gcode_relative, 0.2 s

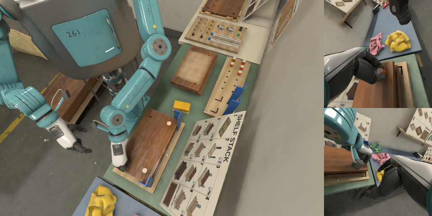R 433 -163 221, -1 25 -97, 100 -1 -1, 47, tips 16 4 125, 16 89 125, 6 44 74. L 535 -72 124, 1 0 -100, -95 31 -1, 12, tips 15 -31 124, 24 -58 125, 6 -57 125. Base. Camera 719 62 808, -43 13 -89, 41 91 -6

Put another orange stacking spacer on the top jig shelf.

T1 G91 G1 X0.0 Y0.0 Z0.0 A0.0 B0.0 C0.0 S46.7
T2 G91 G1 X0.2 Y0.1 Z-1.0 A0.0 B0.0 C0.0 S0.0
